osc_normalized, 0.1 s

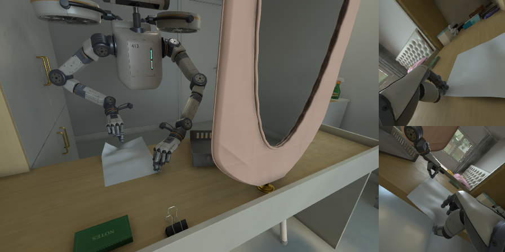R 211 -161 44, 32 2 -95, 95 3 32, 34, tips 15 13 124, 15 80 125, 6 44 75, -10 40 66, -21 39 60. L 484 -58 14, 22 -34 -91, -51 76 -40, 0, tips 15 -45 122, 25 -49 125, 6 -49 125, -10 -43 56, -22 -42 51. Camera 1089 -229 438, -83 43 -36, 45 89 2

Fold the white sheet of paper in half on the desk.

[0.000, 0.000, 0.000, 0.000, 0.000, 0.000, 0.30, 0.000, 0.000, 0.000, 0.000, 0.000, 0.000, 0.000, 0.000, 0.000, 0.000, 0.000, 0.000, 0.000, 0.000, 0.000, 0.000, 0.000, 0.000, 0.000, 0.000, 0.000, 1.00, 0.000, 0.000, 0.000, 0.000, 0.000, 0.000, 0.000, 0.000, 0.000, 0.000, 0.000, 0.000, 0.000, 0.000, 0.000]
